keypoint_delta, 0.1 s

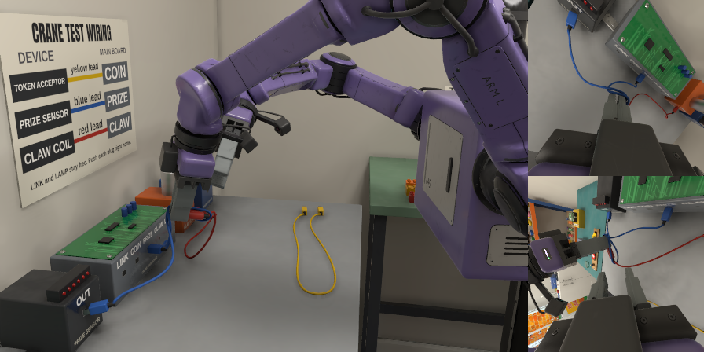R -78 240 837, -22 64 -74, -19 71 68, 32. L -136 277 751, -27 94 21, -26 -29 92, 4. Base. Camera 433, 0 28 96, 100 0 0

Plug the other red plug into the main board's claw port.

R501504505 L481502513531515468534507477 B500500500
